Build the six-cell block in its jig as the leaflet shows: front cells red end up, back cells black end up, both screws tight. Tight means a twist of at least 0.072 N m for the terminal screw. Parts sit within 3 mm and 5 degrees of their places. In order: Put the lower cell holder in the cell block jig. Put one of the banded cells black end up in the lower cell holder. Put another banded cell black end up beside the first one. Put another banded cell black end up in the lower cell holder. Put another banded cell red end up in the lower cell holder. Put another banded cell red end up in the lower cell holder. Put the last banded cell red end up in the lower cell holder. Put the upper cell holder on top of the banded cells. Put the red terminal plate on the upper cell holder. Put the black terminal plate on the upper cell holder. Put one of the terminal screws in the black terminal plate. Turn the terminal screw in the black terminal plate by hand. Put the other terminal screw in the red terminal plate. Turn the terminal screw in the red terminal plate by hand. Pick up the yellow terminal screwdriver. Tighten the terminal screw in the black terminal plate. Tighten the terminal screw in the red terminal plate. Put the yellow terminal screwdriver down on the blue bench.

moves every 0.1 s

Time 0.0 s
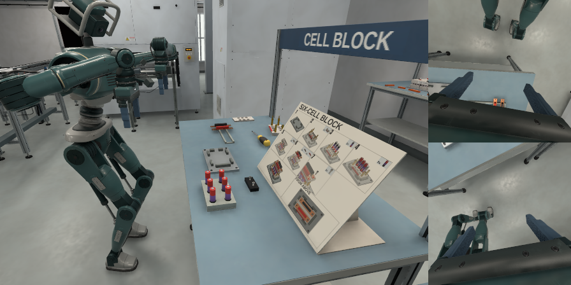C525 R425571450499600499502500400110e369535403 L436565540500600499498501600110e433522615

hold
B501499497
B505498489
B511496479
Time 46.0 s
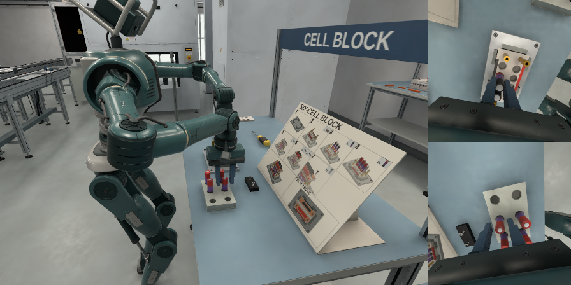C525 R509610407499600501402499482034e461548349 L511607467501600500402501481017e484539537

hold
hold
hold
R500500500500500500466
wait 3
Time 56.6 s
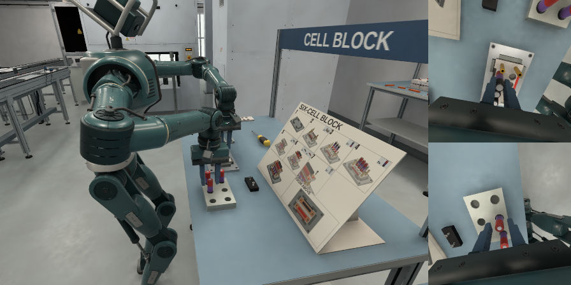C525 R497609405499600501402499482034e452542345 L512605460501600501402501482017e485534529

R500505500 L500508500
L500506500
hold
R500500500
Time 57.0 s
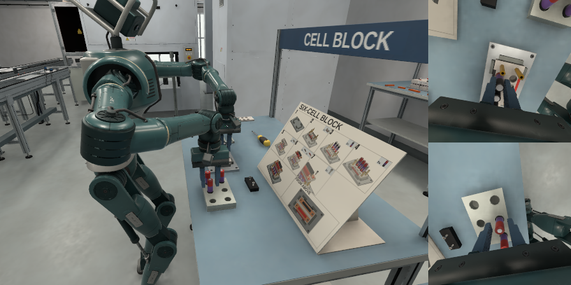C525 R497610405499600501402499482034e452543345 L512608460501600501402501482017e485536528

R500500500500500500466
hold
hold
hold
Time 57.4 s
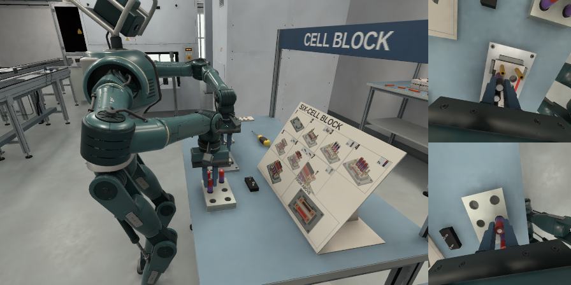C525 R497611405499600501402499482017e452543345 L512608460501600501402501482017e485536528

hold
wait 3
L500500500500500500514
L500500500500500500510
hold
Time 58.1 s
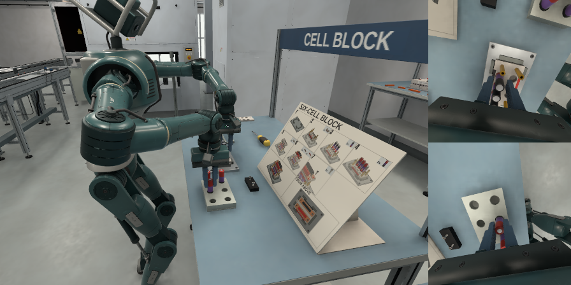C525 R497611405499600501402499482017e452543345 L512608460501600501402501482027e485536528

hold
R500497500 L500498500
R500492500 L500493500
R500483500 L500485501
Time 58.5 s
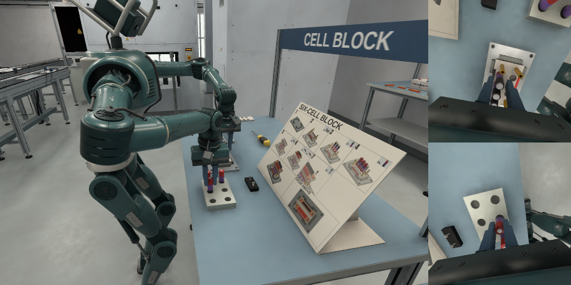C525 R497608405499600501402499482017e452542345 L512606460501600501402501482027e485535529

R500472500 L501477502500499500500
R500464502 L502475510500497500540
R500461506 L505479521499493499540
R502466516 L509486534498489498540
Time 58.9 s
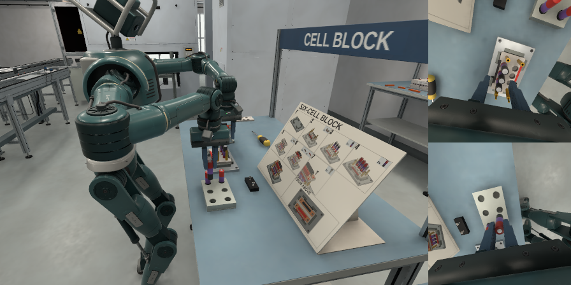C525 R497592407500600501402500482017e452540345 L513596467502600500403502474045e484529534

R503475528e532516514 L512493544498486497540
R505484538e543521521 L513497550498483496532
R506491546e550524530 L514499553497483496500
R505494550e551518536 L514502552497483496500
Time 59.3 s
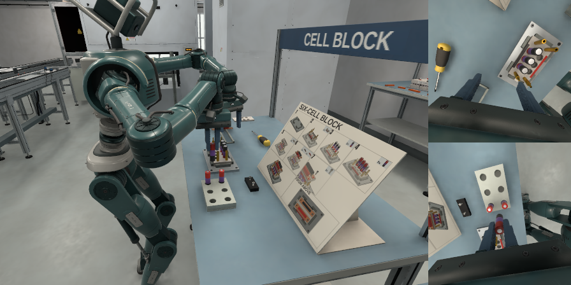C525 R499586422499600501402499481017e470549354 L518595486507600497411505454077e481527554

R505494551e549503540 L514504553498483496500
R505493551e544490538 L513505553498483497500
R505494551e540482541 L513505553497483496500
R505497547e533484540 L513505553497483496500
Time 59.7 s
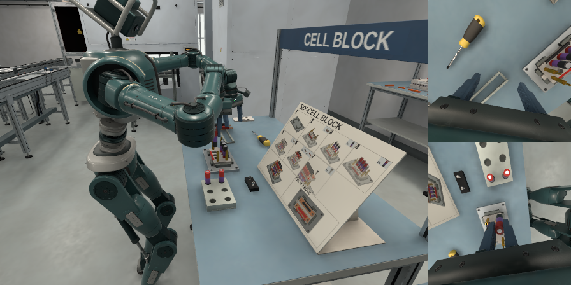C525 R501583447499600500402499482017e490546372 L525597513515599496429508430082e473527572

R504501542 L514505553497483496500
R503510532 L514505553498483496500
R502523519 L513505553498483496500e479503525
R501531509 L513505553498483496500e480503522
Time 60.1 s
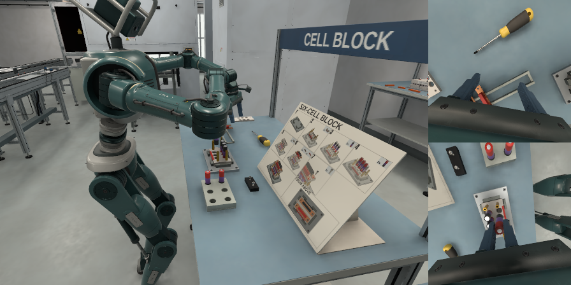C525 R502590459499600501402499482017e497547384 L530599537522597497450509414082e463530585

R501533503 L513505553497483496500e480503520
R500529501 L513506552497483496500
R500520500 L513505553498483496500
R501510499 L513505553498483496500
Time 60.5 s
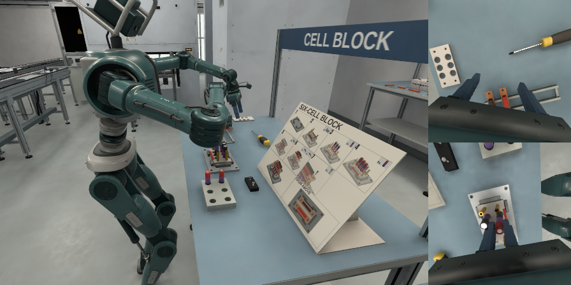C525 R503600459499600501402499481017e496553384 L535601557527596499472507404082e455532592

L514505553497483496500
R500500500 L514505553497483496500
L514505553498483496500
L513506551498483496500
